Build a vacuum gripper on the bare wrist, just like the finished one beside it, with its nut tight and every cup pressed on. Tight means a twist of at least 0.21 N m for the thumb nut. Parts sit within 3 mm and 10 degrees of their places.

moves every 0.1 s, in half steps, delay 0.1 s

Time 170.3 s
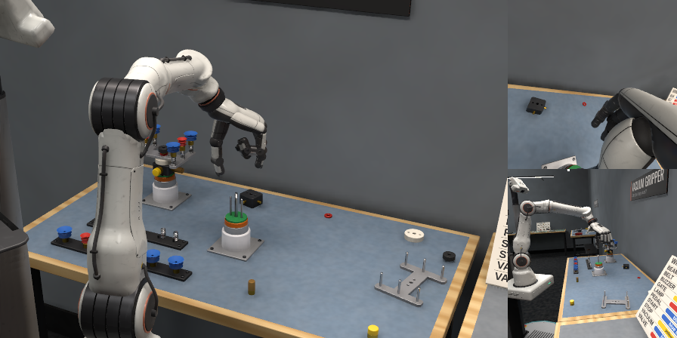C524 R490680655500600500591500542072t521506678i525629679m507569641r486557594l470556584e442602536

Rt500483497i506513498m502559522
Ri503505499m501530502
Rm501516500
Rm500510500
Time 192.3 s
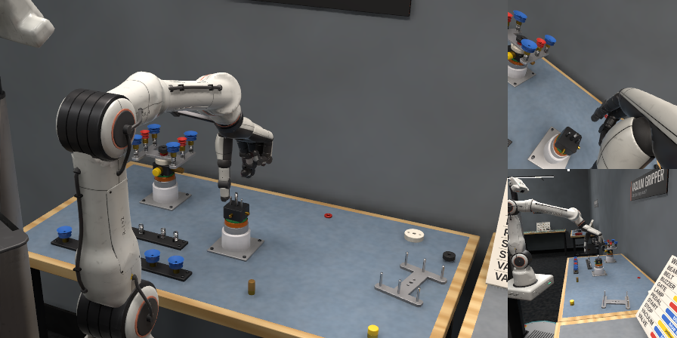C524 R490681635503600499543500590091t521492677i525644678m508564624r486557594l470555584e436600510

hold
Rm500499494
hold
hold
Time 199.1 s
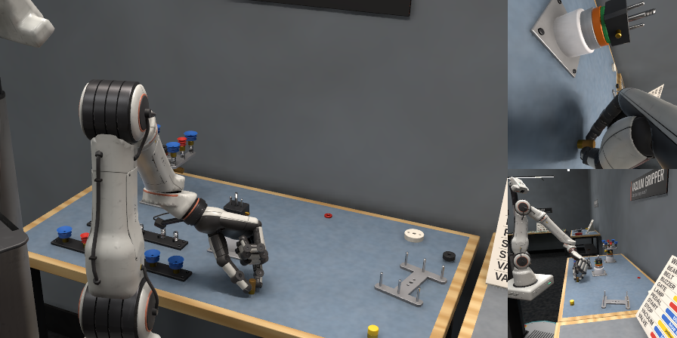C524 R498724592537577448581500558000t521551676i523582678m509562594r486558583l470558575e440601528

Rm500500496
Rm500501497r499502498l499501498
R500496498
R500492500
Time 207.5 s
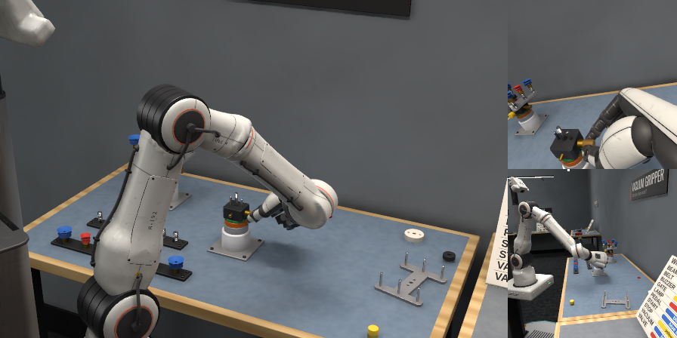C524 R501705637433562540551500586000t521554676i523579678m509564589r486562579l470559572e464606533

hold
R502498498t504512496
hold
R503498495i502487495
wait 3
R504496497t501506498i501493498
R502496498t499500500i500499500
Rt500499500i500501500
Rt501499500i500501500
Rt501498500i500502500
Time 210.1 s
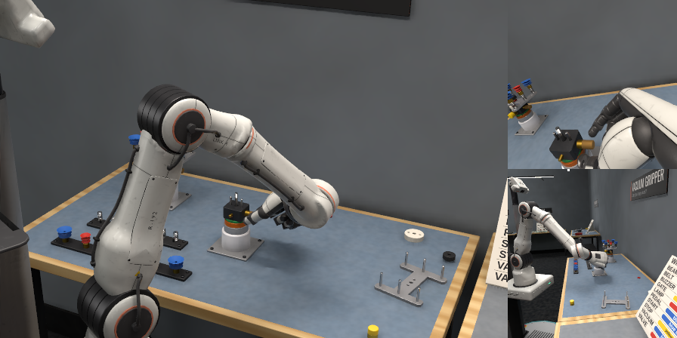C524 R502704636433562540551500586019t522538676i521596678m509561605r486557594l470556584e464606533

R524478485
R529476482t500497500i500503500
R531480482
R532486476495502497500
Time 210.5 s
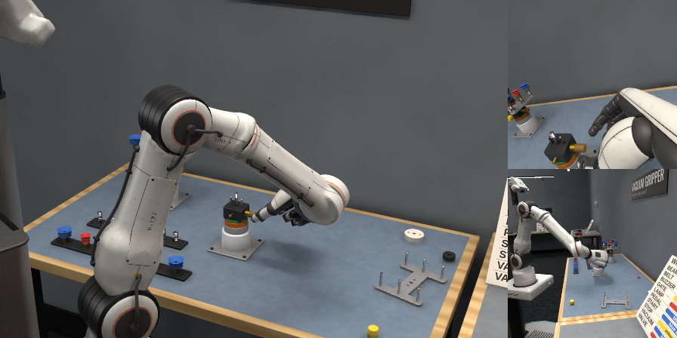C524 R508700633433562540551500586024t521535676i522598678m509562606r486557594l470556584e465606531

R532488465486506490500
R533486457477510484500
R532488455472512483500
R534492453472512481500
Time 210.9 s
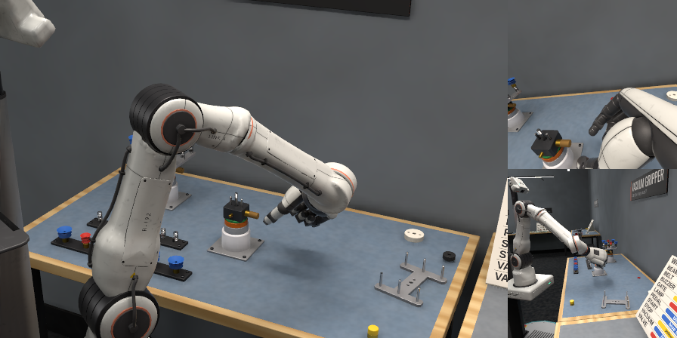C524 R516699624441573534558508581024t521534676i522599678m509562606r486557594l470556584e459603527

R534494451470512481500
R531494449470512481500
R531494449470510479500
R531496449470510479500
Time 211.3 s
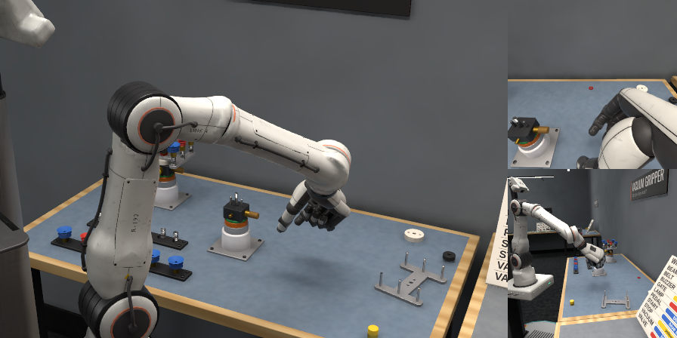C524 R524698613455586522567516573024t521534676i522599678m509562606r486557594l470556584e451601522

R532496451470510479500
R532496451470512479500
R528496454470512481500
R528498452468510482500
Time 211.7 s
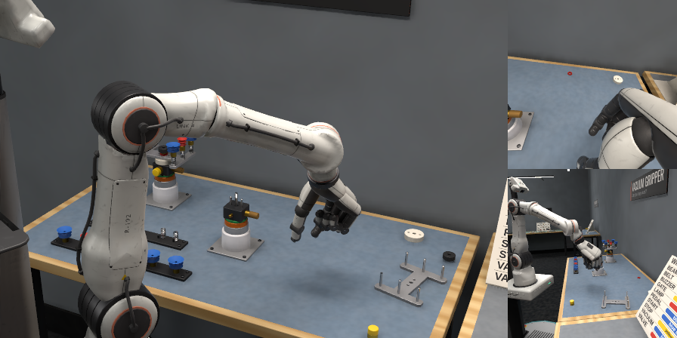C524 R531698601469595506576521562024t522534676i522599678m509562606r486557594l470556584e446600520

R530500452468510480500
R530500454470510479500
R530502454470512481500
R532500455470512481500
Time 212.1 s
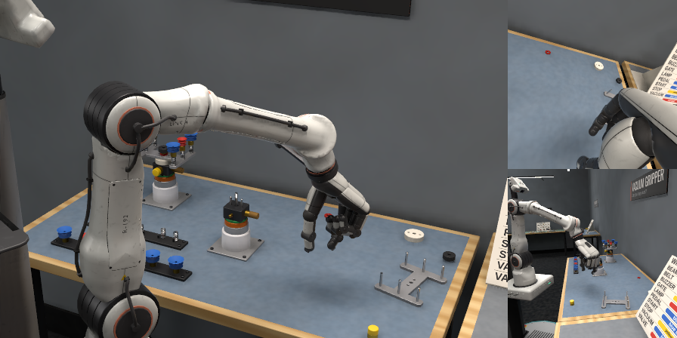C524 R539699590481597488584522550024t522534676i522599678m509562606r486557594l470556584e445600519

R534498455470510481500
R536496453468510480500
R534498453468512480500
R534500453468512480500
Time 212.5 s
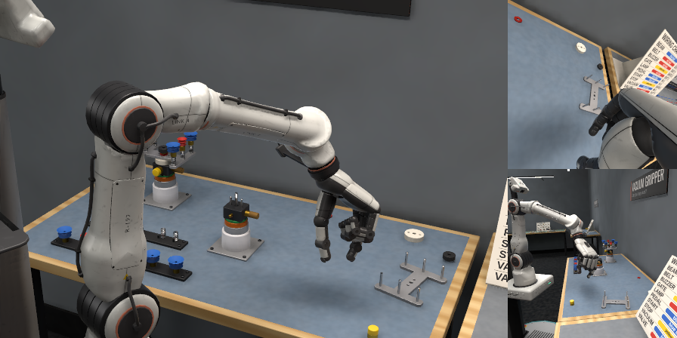C524 R546698580491595470590520539024t522534676i522599678m509562606r486557594l470556584e445600520

R534504451470510481500
R532508453470510481500
R530510454468512482500
R525516461470510483500
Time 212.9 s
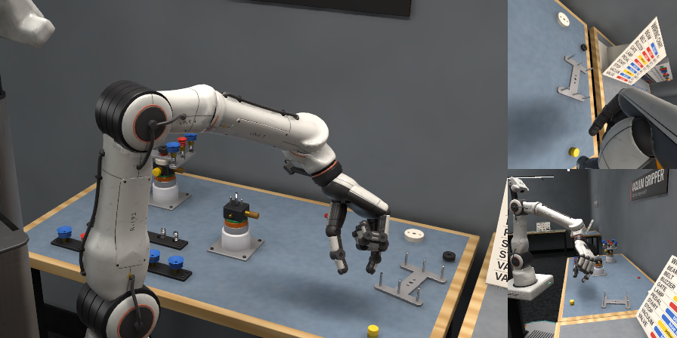C524 R554699569500587451595515526024t522534676i522599678m509562606r486557594l470556584e449601523

R520528468475508484500
R515536473477508486500
R512540475482506489500
R508546478484506491500
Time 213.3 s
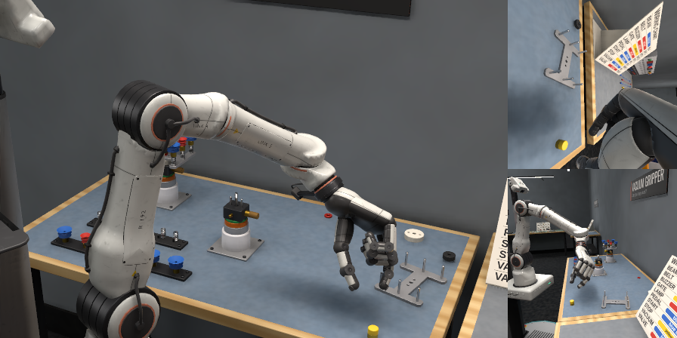C524 R559704561504577437598508517024t522534676i522599678m509562606r486557594l470556584e454602529

R507546480484506491500
R505548483484504491500
R505546481484504491500
R503540481486504490500
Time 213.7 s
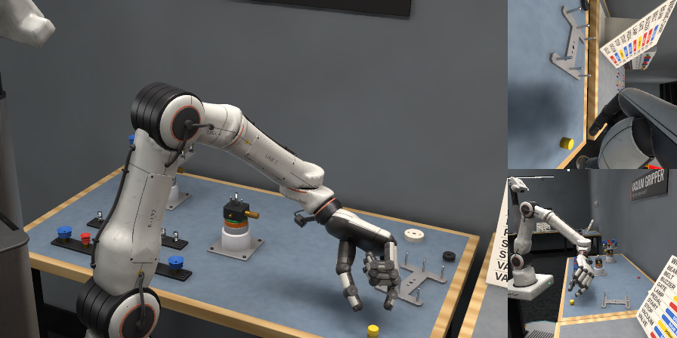C524 R560714557506570428599504512024t522534676i522599678m509562606r486557594l470556584e461605536

R501530486491504494500
R500516492495502497500
R501504496498500498500
R500500498
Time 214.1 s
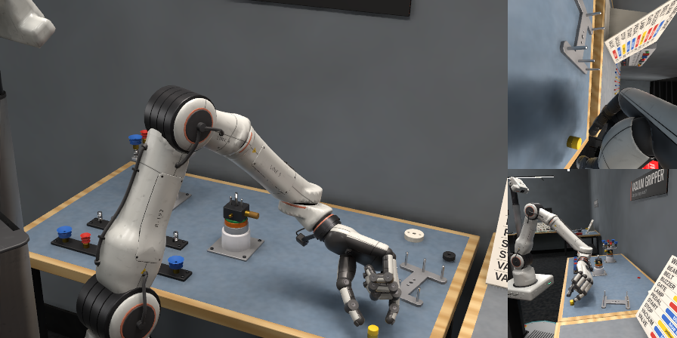C524 R561719554507565424600500509024t522534676i522599678m509562606r486557594l470556584e466608541

hold
hold
R500504500t500502500i500497500
R500510500t500506499i500493499m500500497r500501497l501500498
R500516500t500500501i500499500m499500500r500501500l501500501
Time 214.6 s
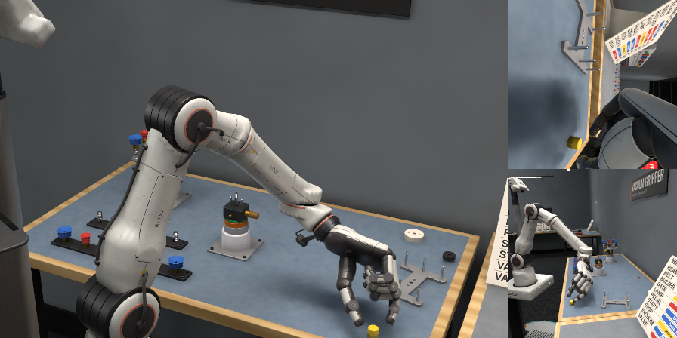C524 R561720554507565424600500510023t522535676i522597678m509561605r486557594l470556584e466609541

R498518498t500504500i500496499m500500499r500500499l501500500
R498518498t500499500i500501500m500500502r500500502l500500502
R498516498t500504499i500496499m500501500r500499500l499500500
R500512498t500508498i500492498m500501497r500500497l500500497
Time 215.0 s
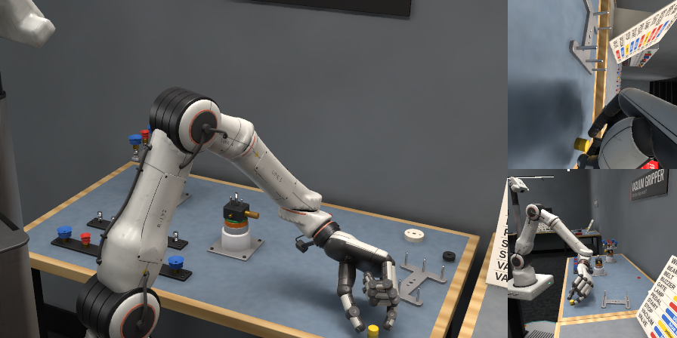C524 R561724554507565424600500510018t522538676i522595678m509561605r486557593l470556584e468610543

R500506498t500501500i499500500m500500501r501500500l500499500
Rt500504500i500497500m500500499r500501499l500500499
Rt499495502i499505502m500500503r500500502l500500502
Rt500496501
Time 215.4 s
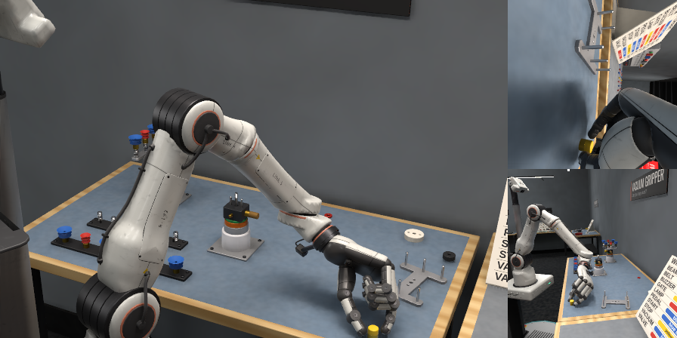C524 R561726554507565424600500510012t522543676i522591677m509562604r486557592l470555583e469610543

hold
Rt500504500i500496500r500500501
Rt500506500i501493500
Rt500506500
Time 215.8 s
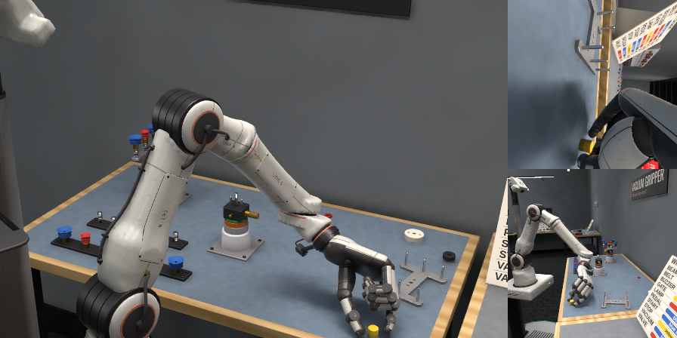C524 R561726554507565424600500510015t521541677i521593679m509562606r486557594l470555584e469610543

Rt500505500i501493500
Rt500504500i500494500
Rt500504500i500494500
Rt500504499i500495498m499500499
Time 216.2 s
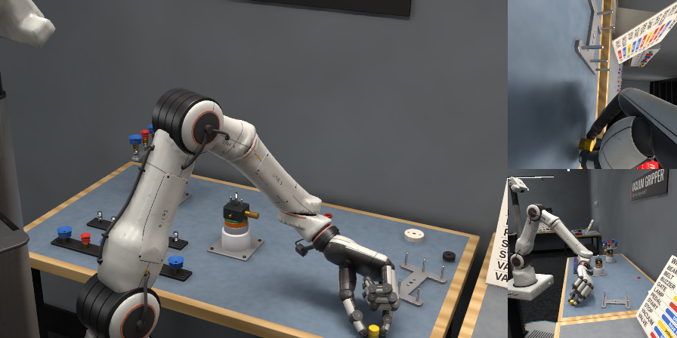C524 R561726554507565424600500510007t521546677i522586679m509562606r486557594l470555584e469610543

Rt501512496i502488495m500500496r500500496l500501497
Rt502519494i503482493m500499495l501500496
Rt502521493i503481493m500500495r500500496l501501496
Rm500500495r500500496l501501496
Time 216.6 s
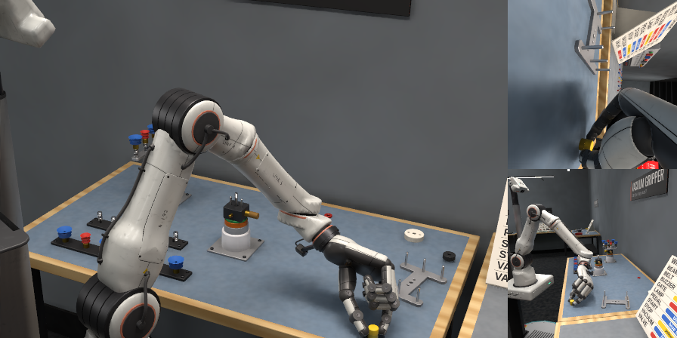C524 R561726554507565424600500510005t521547677i522584678m509562602r486557590l470556581e469610543

Rm500500496r500500496
Rm500500496r500501496l500500497
Rm500500496r500501496l500500497
hold
